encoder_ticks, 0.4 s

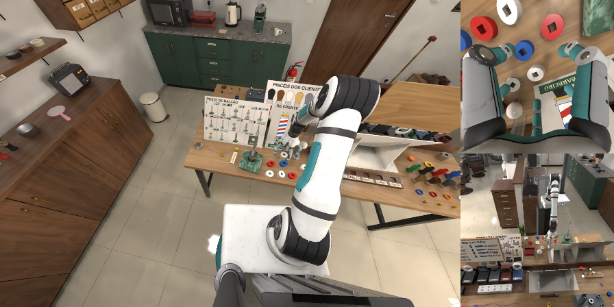R joints 15 43 102 0 38 -17, 561 -134 91, -6 2 -100, 100 3 -6, 114, tips 0 -66 147, 61 -20 147, 38 52 146, -38 52 147, -61 -20 147. Torso joints 755. Base. Camera 13 189 888, 54 2 -84, 3 -100 0
2220,2539,3210,2049,2481,1857,114,0,-66,147,61,-20,147,38,52,146,-38,52,147,-61,-20,147,755,0,0,2048

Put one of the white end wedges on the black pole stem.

2247,2562,3175,2080,2518,2002,112,0,-64,147,62,-20,147,38,52,146,-37,52,147,-61,-20,147,755,0,0,2048
